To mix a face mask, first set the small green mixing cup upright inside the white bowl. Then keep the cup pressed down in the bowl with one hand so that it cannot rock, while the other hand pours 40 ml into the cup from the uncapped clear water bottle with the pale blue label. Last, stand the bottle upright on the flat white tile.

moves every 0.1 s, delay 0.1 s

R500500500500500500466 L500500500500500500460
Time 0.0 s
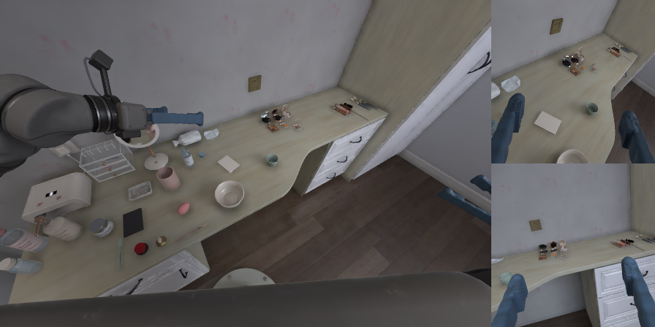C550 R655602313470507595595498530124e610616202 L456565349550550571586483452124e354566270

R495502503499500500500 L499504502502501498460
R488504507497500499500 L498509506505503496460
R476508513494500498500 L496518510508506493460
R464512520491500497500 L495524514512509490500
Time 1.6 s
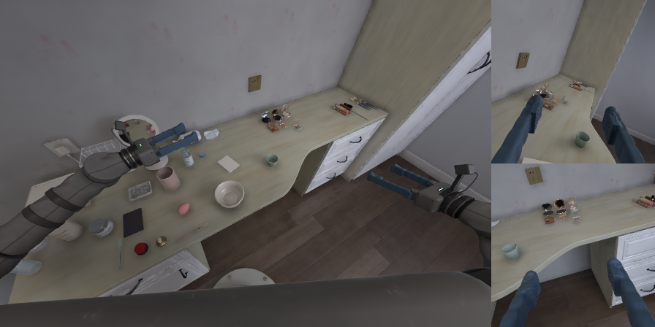C550 R616615336472542586595499531090e612614202 L450591363576500565564482425080e358596249

R446518529486500495500 L486544519503481497500e526535484
R444519530486500495500e525494550 L489540517499478499500
R444519530486499495500e523494558 L491532513497478501500e477470512
R446518529486500496500e520493565 L490526509496478502500e471458522
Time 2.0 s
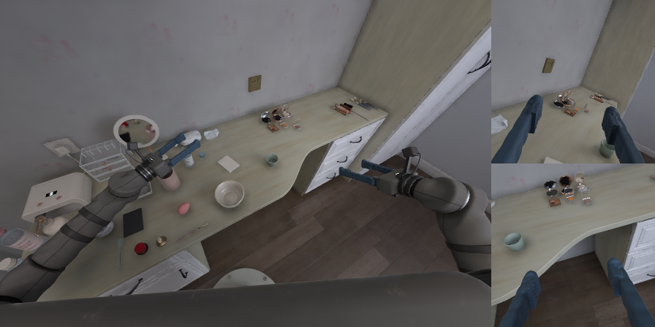C550 R597622346475557578595499532090e620612214 L446606369560495580578481440080e368612243

R447518529486500495500e517491572 L488524507494478503500e478465525
R446518529486500495500e509492578 L488525506492477504500
R446518530486499495500e499495581 L489523506491478504500
R446517529486499496500e491494582 L491521505491478504500
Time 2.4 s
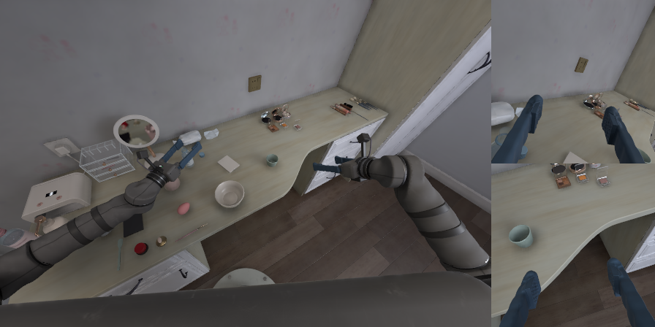C550 R578628357478571567595499532090e627610239 L443614372537502593591481464080e362601251

R446517529486499496500e491483583 L492519505491479504500
R446517529486499496500e489474583 L493518504491479504500
R447518529486500495500e482471581 L492518504491479504500
R446518529486500495500e470477577 L492519503491479504500
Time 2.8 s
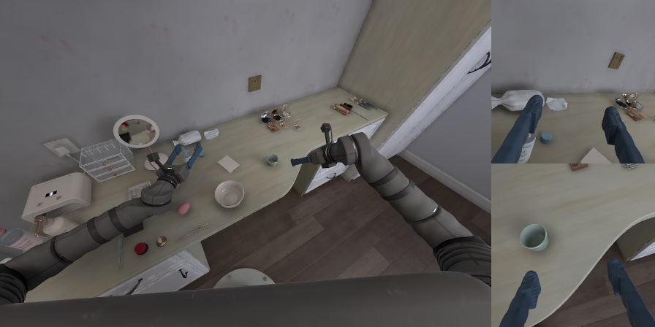C550 R560635368482582554595499532090e624606268 L440620374512513598598483490080e367606256

R445518528486499496500e461480572 L493519503491479504500
R446517528487499496500e457478567 L493519503491478504500
R452514524488499497500e460475557 L493518503492478504500
R463510519491499497500e467476543 L492518503492478504500
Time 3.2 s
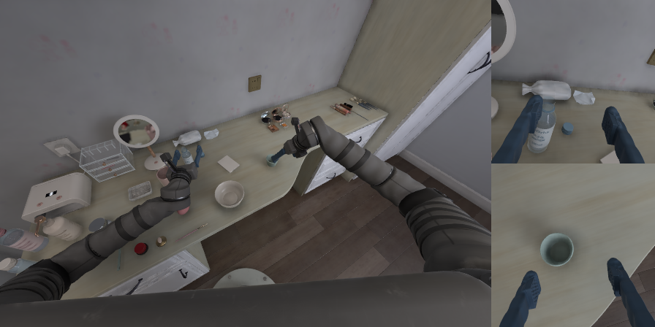C550 R541641378487591540595500532090e612598294 L438627375486523596598488517080e379618260

R476506512494500498500e478483528 L492518503492478504500
R488503506e489491514 L492518503491478503500
L494517502492479503500
L495514501493482503500
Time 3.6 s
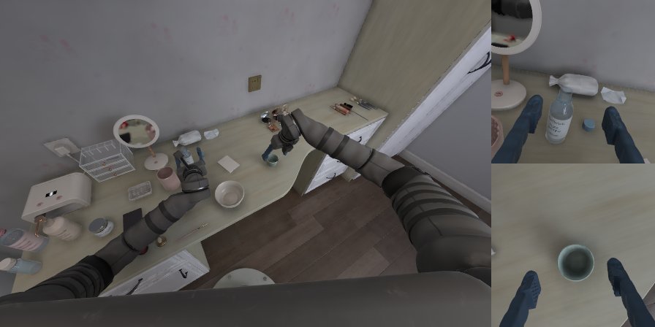C550 R533643382489594533595499532090e603591306 L435634376461531587591495542080e397628264

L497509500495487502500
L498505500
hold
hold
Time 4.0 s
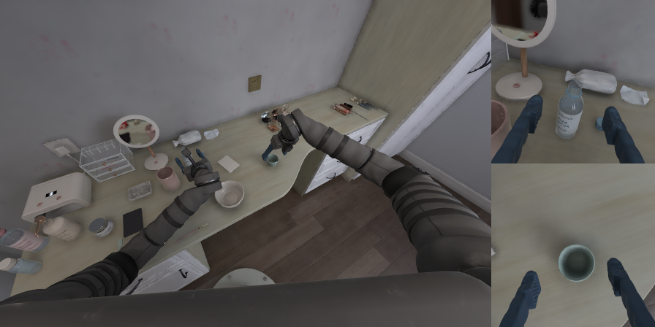C550 R533643382489594534595500532090e603591306 L434637376449535579584500555080e410632266

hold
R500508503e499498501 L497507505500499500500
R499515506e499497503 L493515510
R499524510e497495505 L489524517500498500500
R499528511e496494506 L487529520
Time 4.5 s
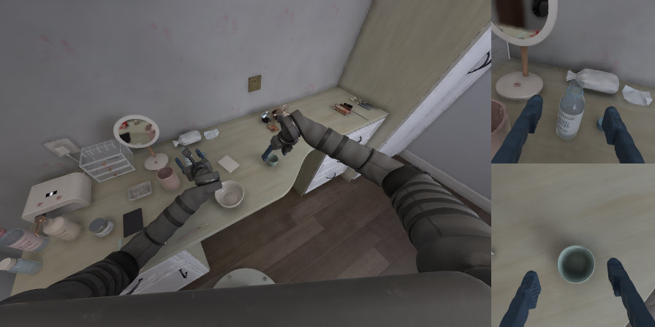C550 R535649387488594533594500534090e606594312 L435642380447535577582500557080e415635268

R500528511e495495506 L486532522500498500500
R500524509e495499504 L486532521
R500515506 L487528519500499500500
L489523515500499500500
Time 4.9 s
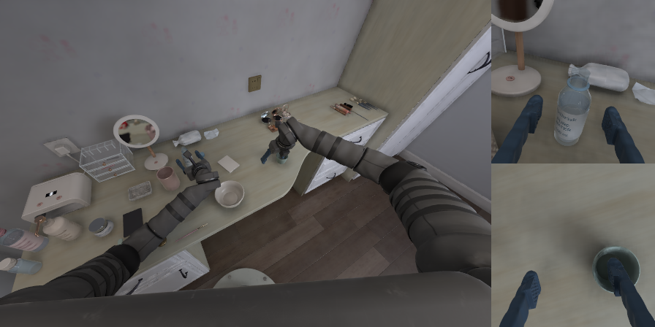C550 R533655387489594533595499532090e601589309 L428649385446534577582500558080e410630271

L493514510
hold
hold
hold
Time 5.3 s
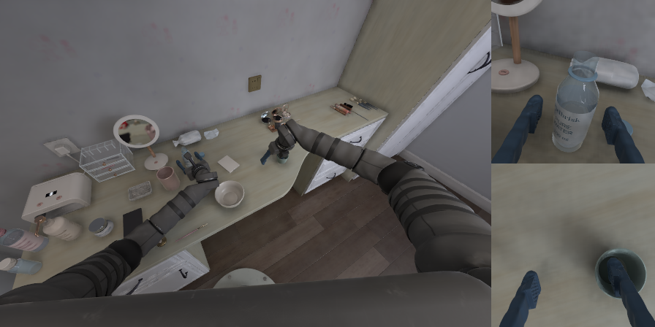C550 R533657388489594534595500532090e601589309 L425655389445534576581500559080e411629273

R500492500 L500500500
R501483500
R506473501
R515470501
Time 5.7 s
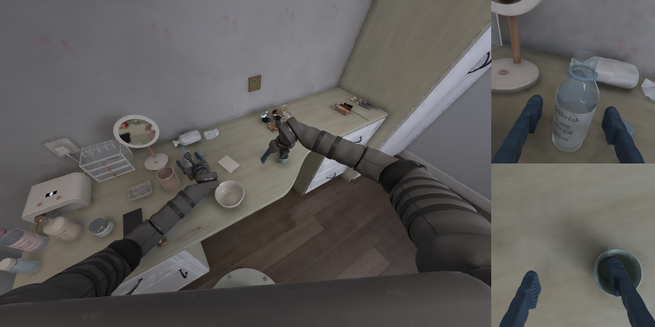C550 R533653388489593534595500532090e601588309 L425656389445534576581500559080e410629273

R531478504
R543492506
R537511509
R521523511
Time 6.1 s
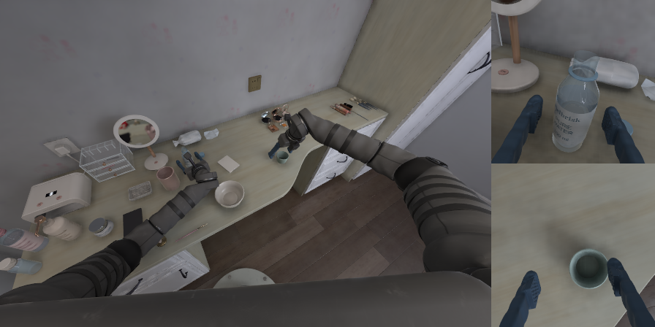C550 R544647389489593534595500532090e608583307 L425656390445534576581500558080e410629273

R505528510
R500525509500500500500
R499516505
hold
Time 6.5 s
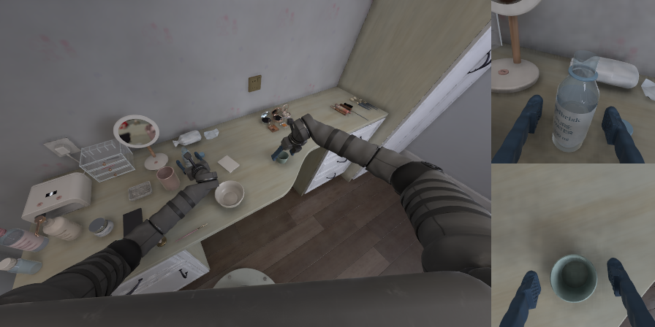C550 R547656392489594533595500532090e607586306 L425656389445534576581500559080e410629273

R499502501
hold
hold
R500500500500500500460 L500500500500500500460
R500500500500500500460 L500500500500500500460
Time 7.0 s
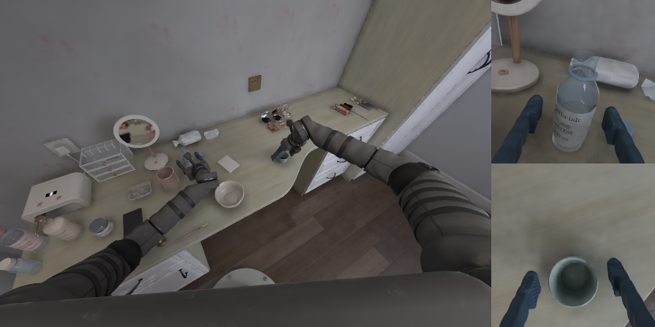C550 R547657393489594533595500532090e606587306 L425656389445534576581500559080e410629273

R500500500500500500460 L500500500500500500460
L500500500500500500460
L500500500500500500471
R500500500500500500471
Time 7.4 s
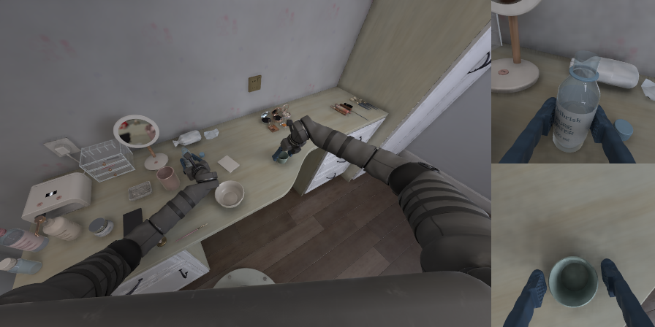C550 R547657393489594533595500532061e606587306 L425656389445534576581500559040e410629273

hold
hold
R499498499 L500499500
R496492497 L500492500
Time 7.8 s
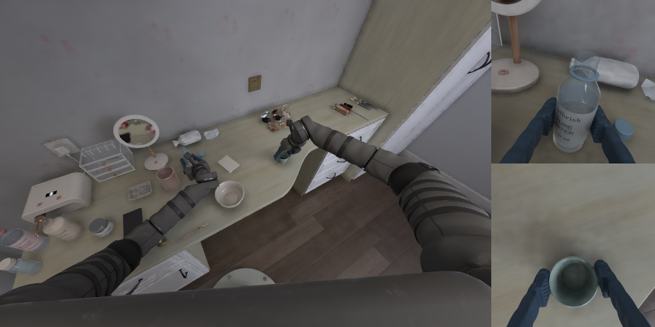C550 R547657393489594533595500532057e606587306 L425656389445534576581500559039e410629273

R492483493 L501484500500501500500
R484470486500499500500 L505475497500505500500
R476461479 L510471494500509500500
R466463470499496500500 L515477490500515500500
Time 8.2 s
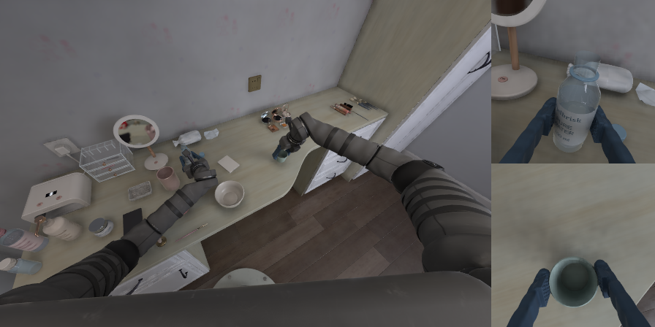C550 R543650390488593534594500533057e607585306 L426650389448534578583500556039e409629273

R458471463499493500500 L520487488500519500500
R451483457499489500500 L522496486500521500500
R448492454499487500500 L523499485500522500500
R447497454499487500500 L523500485500522500500
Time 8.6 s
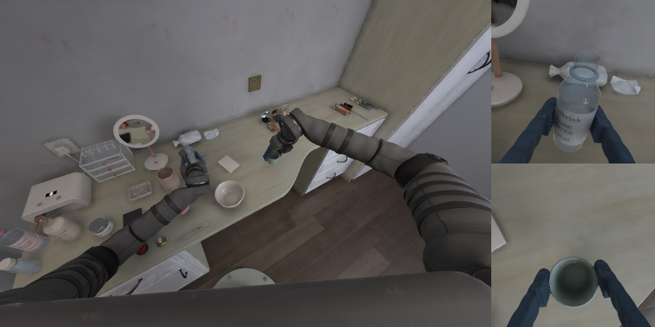C550 R528641377486593533591500541057e607581309 L433645385466534587593500537039e398626269

R447499454499487500500 L523500485500523500500
R447499454500486500500 L523501484500523500500
R447499453500486500500 L523500484500523500500
R447498454500486501500 L524500484500523500500
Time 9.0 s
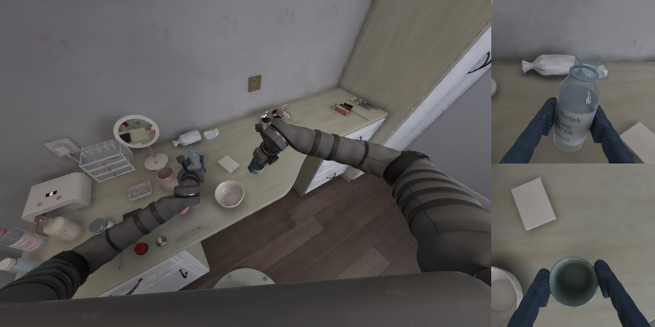C550 R509640361481594530583499555057e601583312 L441645379490534593599500511039e385620265

R448499454499487500500e469497516 L524500484500522499500
R449499455499487500500e467496516 L523500484500522499500
R452499458499488500500e466492516 L523500484500523500500
R461499466499490501500e471490514 L523500484500523500500
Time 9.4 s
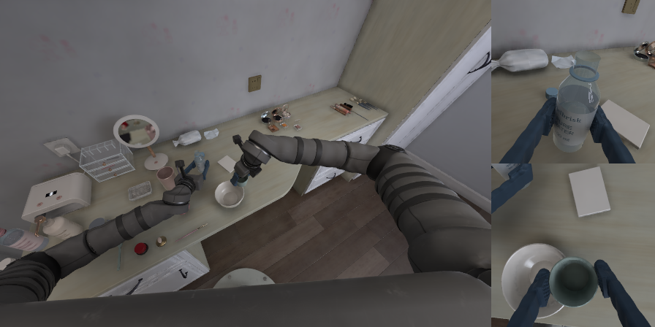C550 R491640346477594526573499568057e590583317 L449645373514534593599500485039e375613262

R472499475500493501500 L523500483500523500500
R484499485 L523500483500523500500
R493499493500498500500 L522499483500522500500
L519500486500519500500
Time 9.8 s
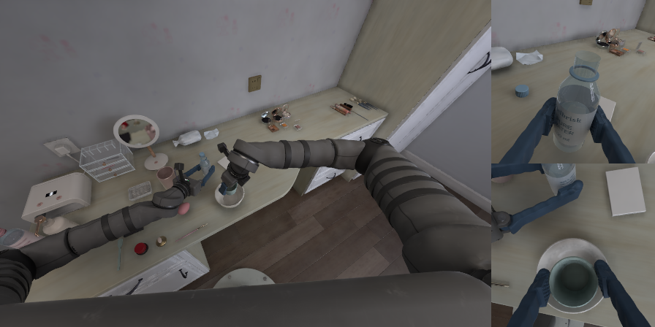C550 R481639338474593524568500573057e582580321 L457645367539534586591501459039e368605262

L515500489499515499500
L508500494500510500500
L504499497500505500500
L501500499
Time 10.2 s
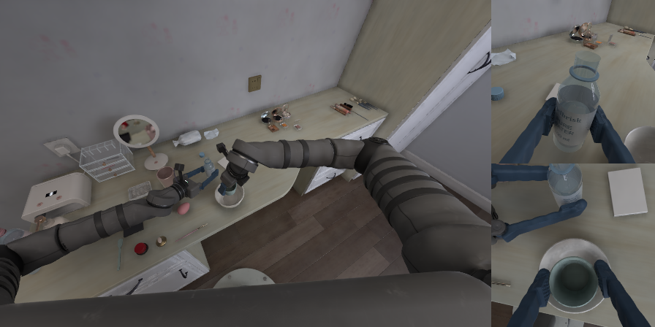C550 R481639337474594524567500574057e581580322 L462645363552534578583500445039e364599263

hold
hold
R500507500
R500515500
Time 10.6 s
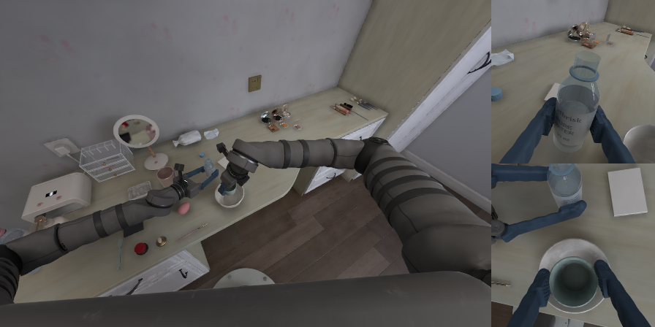C550 R481639337474594524567500574057e581580322 L462645363553534578582500443039e364599263

R499526500
R499533499
R500533499
R500527500
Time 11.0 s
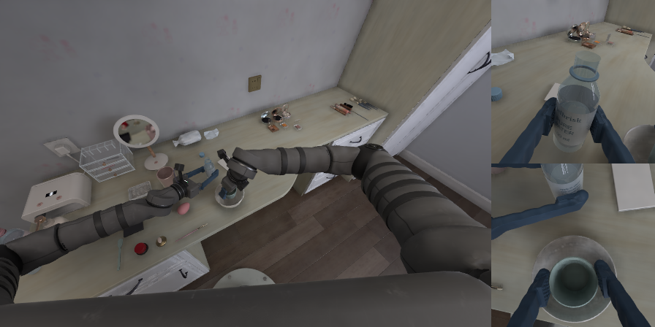C550 R481648337474594524567500574057e581584320 L462645363553534578583500444039e364599263

R500520500
R500514500e500503499
R500508499e500499501
R500503500
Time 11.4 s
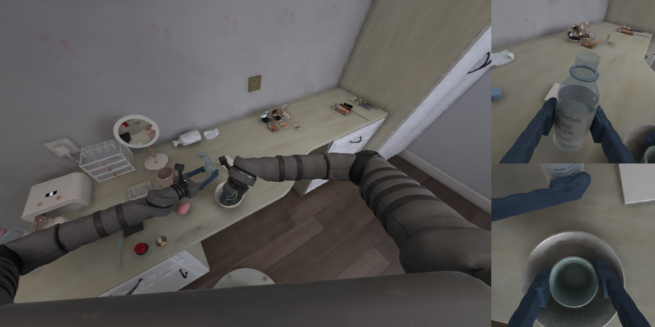C550 R481655337474594524567500574057e581589318 L462645363553534578583500444039e364599263

hold
hold
R500503500500500500514
R500503500500500500509
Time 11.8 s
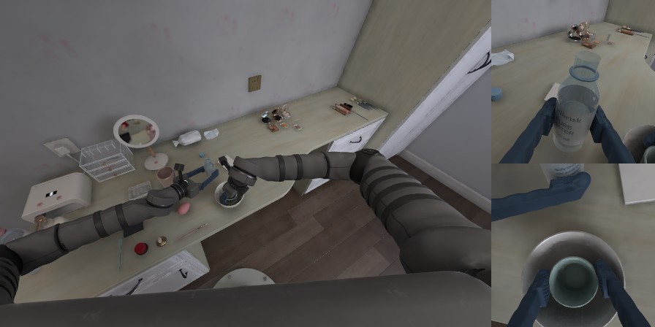C550 R481655337474594524567500574057e581588319 L462645363553534578583500444039e364599263

hold
hold
hold
R500500500
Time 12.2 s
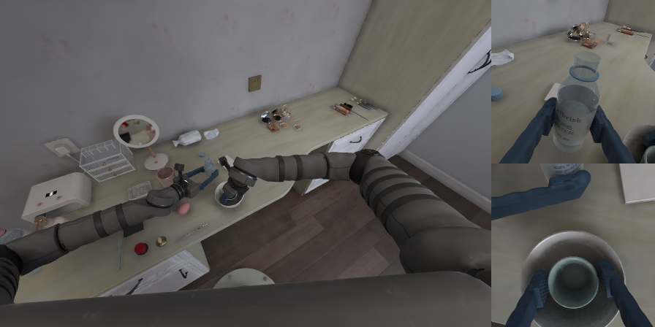C550 R481656337474594524567500574066e581588319 L462645363553534578583500444039e364599263

R500498500
R500492500 L500500500502501503500
R500485500 L500500500504503506500
R499480501499500499500 L501500499507505511500
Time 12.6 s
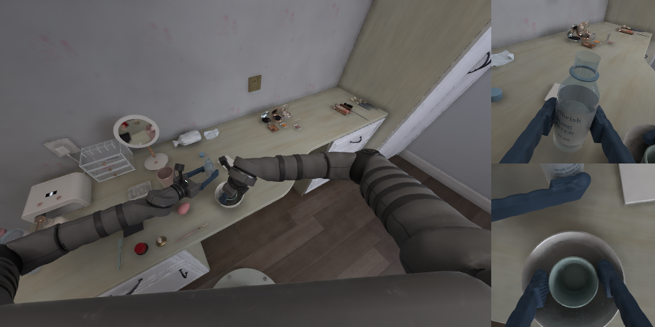C550 R481654337474593524567500574066e581588319 L462645363553534578582502443039e364599263

R497480503498500498500 L501500499509507515500
R497486503 L501500498510507517500
R498493502499500499476 L500500499510508517500
L501500498510508517500
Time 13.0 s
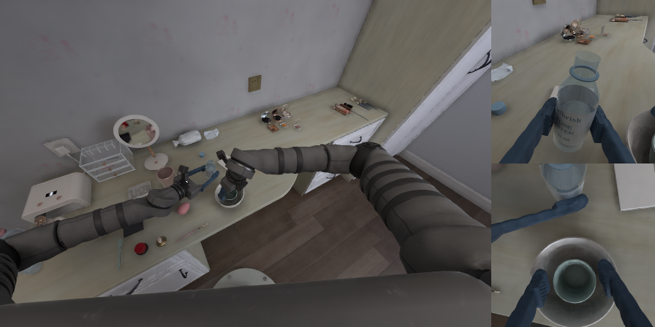C550 R480649338476594523567500574066e580583321 L462645363553535577575522438039e364597265

L501500498510508517500
L502500498511508517500
L501500499511508517500
R500502500 L501501499511508517500
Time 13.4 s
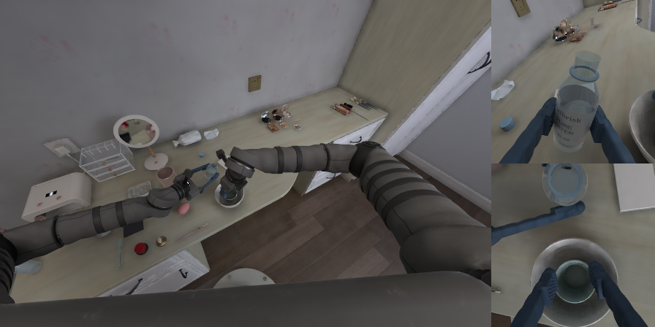C550 R480648338476594522567500574042e579583321 L463645362553535577562545436039e363594268

R500504500 L501500499511508518500
R500506500 L501501498511508518500
R500506500 L501500498510508518500
R500505500 L501500499510508517500
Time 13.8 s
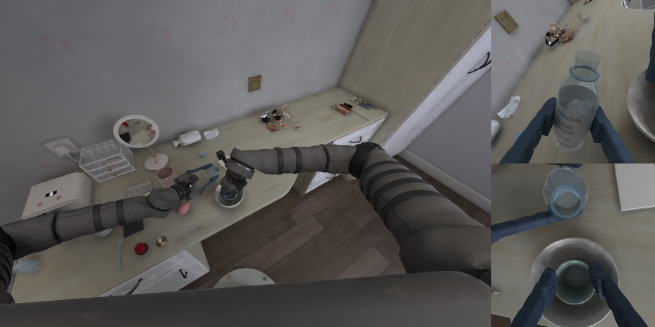C550 R480650338476594522567500574042e579584321 L463646362553536577544566439039e363591271

R500505500 L502500499510508517500
R500504500 L502500498511507517500
R500505500 L502500498511507517500
L504501495512506517500
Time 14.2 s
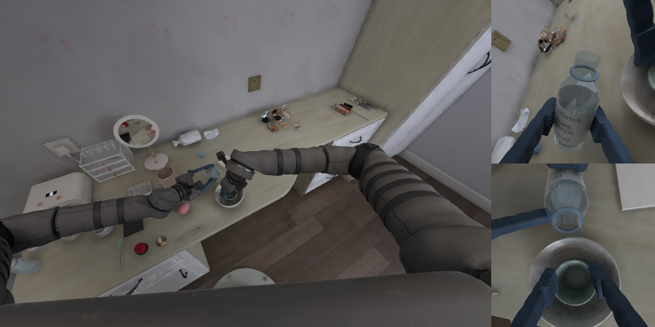C550 R480650338475594523567500574042e579584321 L463646361552537577524580445039e363588274

L507501493512505516500
L509501492511502514500
L508500492509501510500
L505500495506500506500
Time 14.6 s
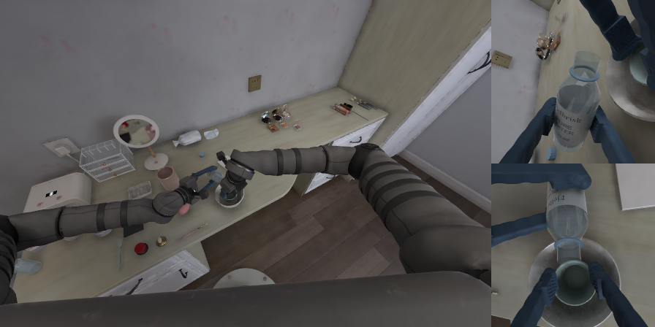C550 R483654341475594522566500575042e582588325 L468649361548535580506590457039e368591276

hold
hold
hold
L500500500
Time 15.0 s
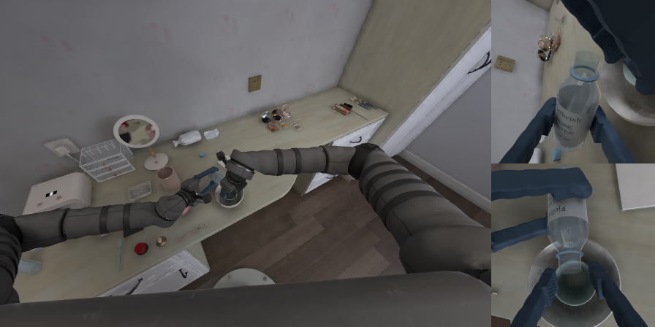C550 R483654341475594522566500575042e582588325 L469649360547534582503592460039e369593276

hold
hold
hold
hold
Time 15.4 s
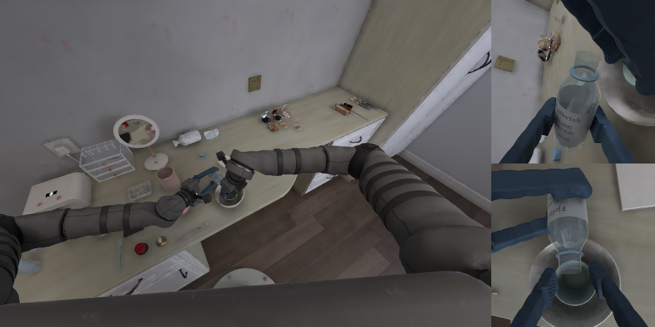C550 R483654341475594522566500575042e582588325 L469649360547534582503592460039e369593276

hold
hold
L500498499502500502500
L501497498505500505500
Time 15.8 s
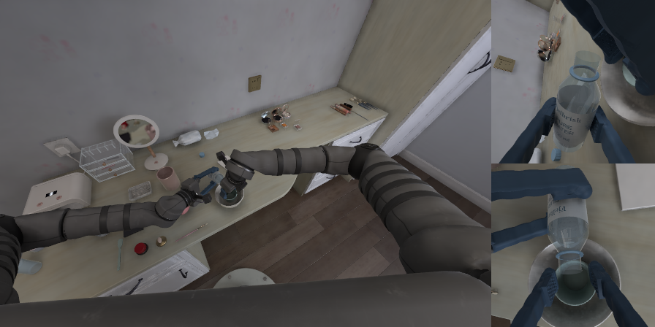C550 R483654341475594522566500575042e582588325 L469649360547534582503592460039e369593276

L504497496507500507500
L505498495509500509500
L504498496510500509500
L502497498510500510500
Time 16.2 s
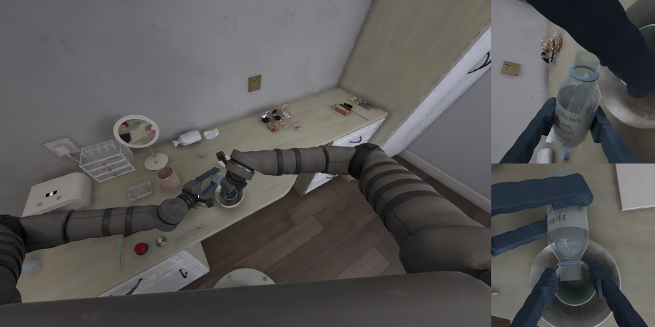C550 R483654341475594522566500575042e582588325 L470648359545531584496594467039e370594277

L501497500509500509500
L500497501508500507500
L499498501505500505500
L499499501503500503500
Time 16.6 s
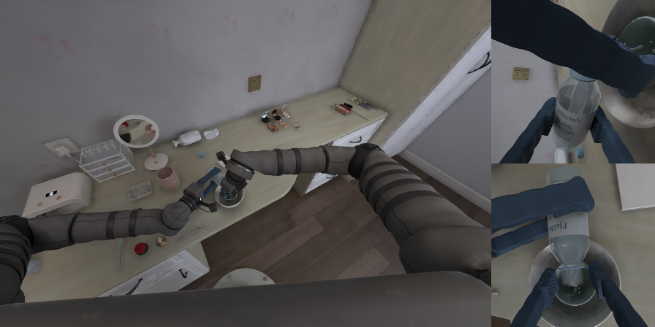C550 R483654341475594522566500575042e582588325 L471647359541526587485597479039e371596277

L499499501
L500499501501500501500
L500499500502500501500
L500499500502500502500
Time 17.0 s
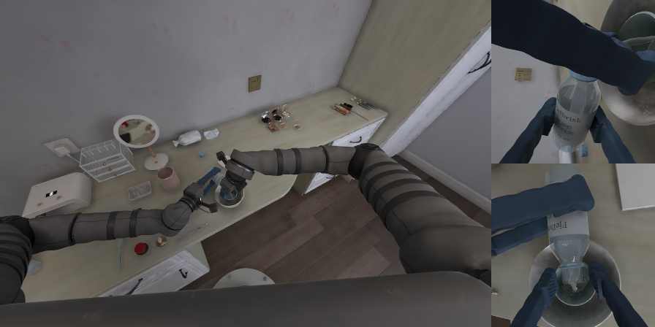C550 R483654341475594522566500575042e582588325 L470647359541525588483597481039e371597277

L500499500502500502500
L500499500502500502500
L500499500
L500499500502500502500
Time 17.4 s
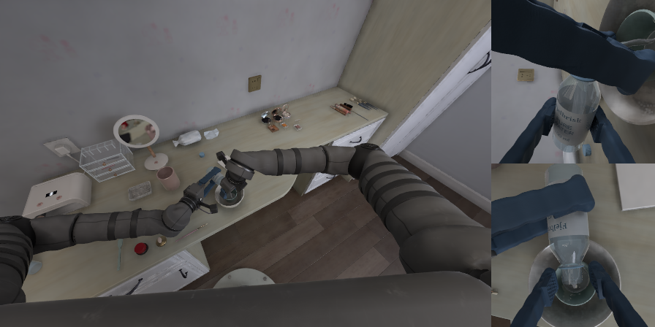C550 R483654341475594522566500575042e582588325 L470647359540523588480597483039e372597277

hold
L500499500502500502500
L500499500502500502500
L500499500502500502500
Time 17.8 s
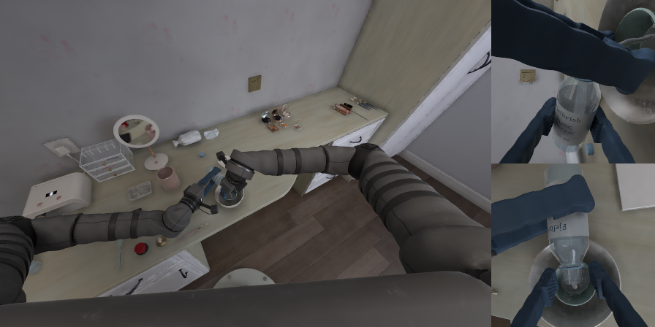C550 R483654341475594522566500575042e582588325 L470646359540522589478596485039e372597277

L500499500502500502500
L500499500502500502500
L501499500
L501499500501500501500
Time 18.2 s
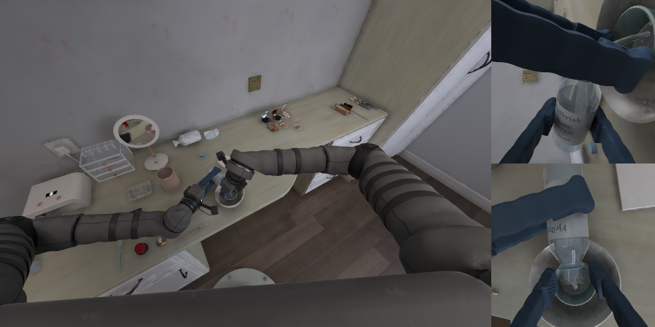C550 R483654341475594522566500575042e582588325 L470646359539521589476596488039e372598277

hold
hold
hold
L501499499
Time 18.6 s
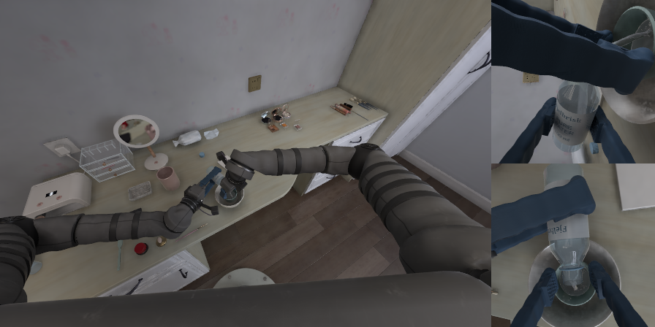C550 R483654341475594522566500575042e582588325 L471646359539521590475596488039e372598277

L501500499
L501501499498500498500
L500503500496500496500
L500504500493500493500
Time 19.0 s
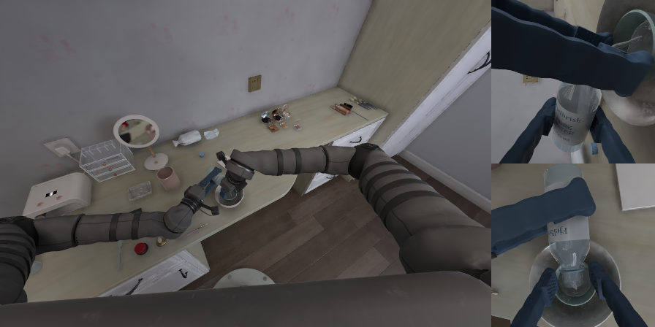C550 R483654341475594522566500575042e582588325 L471646358539521589476596487038e372598277

L500505500492500492500
L500504500492500492500
L499503500494500494500
hold
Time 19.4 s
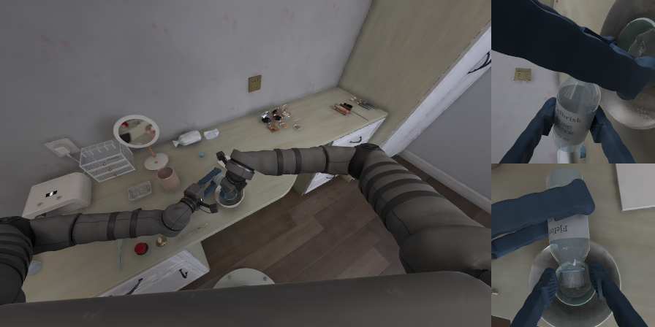C550 R483654341475594522566500575042e582588325 L471647358542526587485597479038e372597277

hold
L500500501
hold
hold
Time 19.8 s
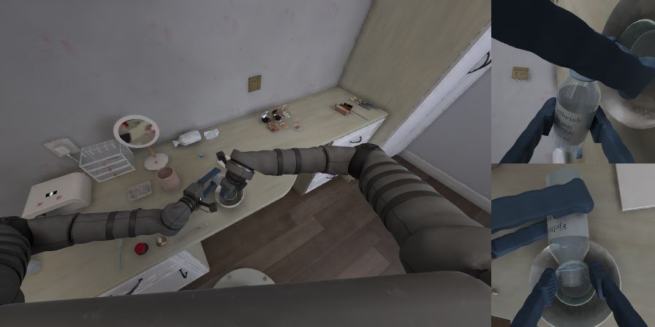C550 R483654341475594522566500575042e582588325 L471647358542526587487596477038e371597277

L500500500
hold
hold
hold
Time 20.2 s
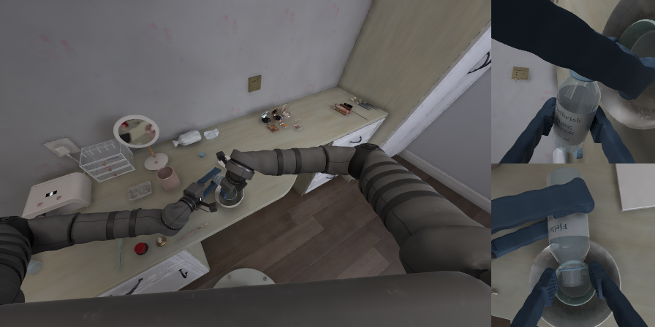C550 R483654341475594522566500575042e582588325 L471647358542526587487596477038e371597277

hold
hold
hold
hold
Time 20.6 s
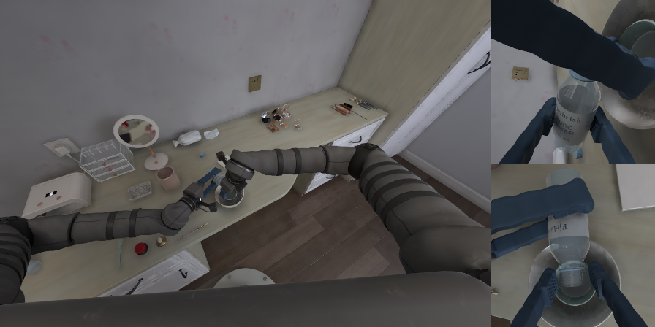C550 R483654341475594522566500575042e582588325 L471647358542526587487596477038e371597277

L499501501497500497500
L498502502494500494500
L497503504490500490500
R501504499 L496504504487500487500
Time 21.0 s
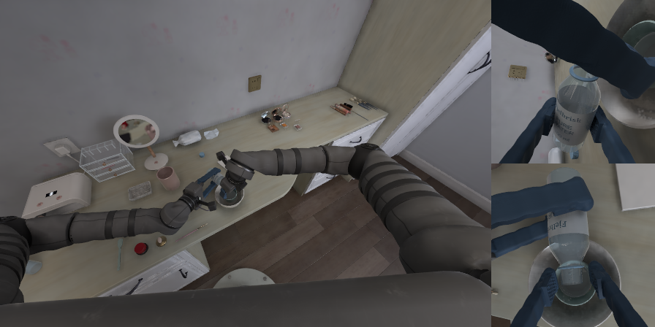C550 R483654341475594522566500575042e582588325 L470648359543528586491596473038e371596277

R503498498 L496504505484500485500
R506491496 L495503505484500485500
R512479492499501500500 L494501506484500485500
R518468489500503500500 L494500507484500484500
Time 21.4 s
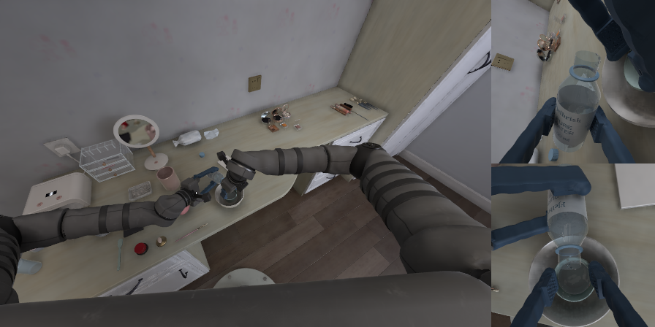C550 R481649337476594522567500574042e580584321 L467646358550535579506590456038e364589275

R527463486499505499500 L494499510484499484500
R534463483499507499540 L497498512485498484500
R537465483499508499540 L501498514486497484500
R535468484499507499540 L505498516487495483500
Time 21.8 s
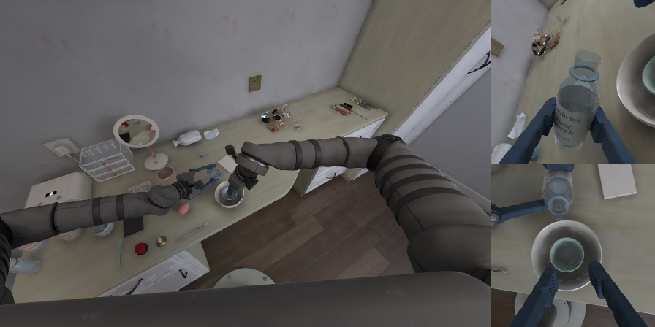C550 R490636332477594523572500570042e587577321 L465646362556540573523577440038e363586275

R527474487499506499540 L507498519488493483500
R520482491499504499540 L510498520489491483500
R511490495499503499537 L511498521490490483500
R505496498 L512498522490490483500
